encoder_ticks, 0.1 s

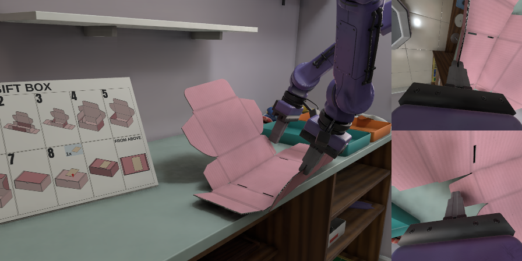R joints 133 4 16 89 -11 -30 27, 620 -145 871, 34 14 -93, -3 99 14, 0. L joints 148 7 38 132 -86 -34 35, 414 58 875, 42 -9 -90, 91 6 41, 2. Torso joints 680. Base. Camera 50 878 1166, 64 -73 -23, -75 -67 2
3562,2099,2225,3063,1923,1707,2360,0,3734,2128,2476,3552,1070,1659,2442,2,680,0,0,2048

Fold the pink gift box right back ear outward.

3554,2100,2224,3054,1922,1708,2357,0,3733,2132,2475,3554,1066,1662,2443,0,680,0,0,2048
